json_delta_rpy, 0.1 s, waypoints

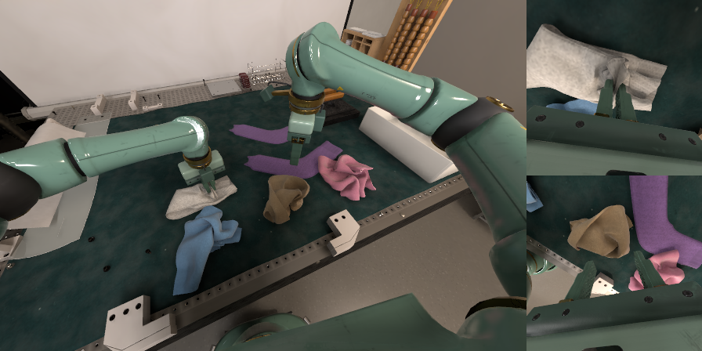R 487 -177 984, 0 0 -100, 89 -45 0, 60. L 539 73 834, 0 0 -100, 32 -95 0, 7. Base. Camera 175 -17 1290, 63 -15 -76, -22 -97 0

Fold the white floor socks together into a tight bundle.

{"right": {"position": {"x": 0.4, "y": 1.0, "z": 0.0}, "rotation": {"roll": 0.4, "pitch": -0.1, "yaw": 0.6}}, "left": {"position": {"x": -0.9, "y": -1.6, "z": -5.4}, "rotation": {"roll": -0.2, "pitch": -0.3, "yaw": 0.3}, "grip": 0.00}, "base": {"forward": -0.1, "left": -0.2, "turn_left": 0.0}}
